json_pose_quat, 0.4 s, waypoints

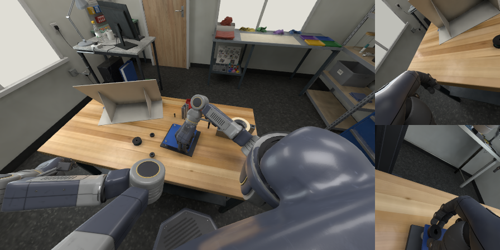R 398 -205 865, 0 0 -100, -37 93 0, 22, tips 15 26 125, 24 63 125, 6 64 125, -10 41 65, -22 39 59. L 462 259 942, 0 0 -100, -100 0 0, 73, tips 15 -3 125, 24 -91 126, 6 -91 126, -10 -40 66, -21 -39 60. Base. Head -30 50. Camera 101 -40 1438, 56 -32 -76, -50 -87 0
{"right": {"position": [0.398, -0.205, 0.865], "rotation": [0.001, 0.191, -0.982, 0.000], "gripper": 0.022, "thumb": [0.015, 0.026, 0.125], "index": [0.024, 0.063, 0.125], "middle": [0.006, 0.064, 0.125], "ring": [-0.010, 0.041, 0.065], "little": [-0.022, 0.039, 0.059]}, "left": {"position": [0.462, 0.259, 0.942], "rotation": [0.002, 0.708, -0.707, 0.000], "gripper": 0.073, "thumb": [0.015, -0.003, 0.125], "index": [0.024, -0.091, 0.126], "middle": [0.006, -0.091, 0.126], "ring": [-0.010, -0.040, 0.066], "little": [-0.021, -0.039, 0.060]}, "base": [0.000, 0.000, 0.000], "head": [-0.518, 0.866]}

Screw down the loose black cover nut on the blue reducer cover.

{"right": {"position": [0.397, -0.205, 0.865], "gripper": 0.005, "thumb": [0.017, 0.047, 0.119], "index": [0.023, 0.055, 0.123], "middle": [0.006, 0.055, 0.121], "ring": [-0.010, 0.041, 0.061], "little": [-0.021, 0.039, 0.056]}, "left": {"position": [0.462, 0.258, 0.942], "thumb": [0.015, -0.002, 0.125], "ring": [-0.010, -0.041, 0.066]}}
